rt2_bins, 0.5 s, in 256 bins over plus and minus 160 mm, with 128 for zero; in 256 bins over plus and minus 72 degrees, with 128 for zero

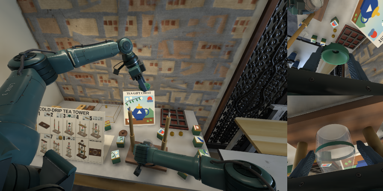R 431 182 78, 54 14 -83, -26 96 0, 98. L 558 267 404, 21 -37 -91, 87 49 0, 58. Base. Head 27 33. Camera 109 41 676, 74 38 -55, 46 -89 0

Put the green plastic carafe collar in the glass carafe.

0 107 123 159 128 127 128 28 128 128 129 128 128 128 134 128 128 128 128 128
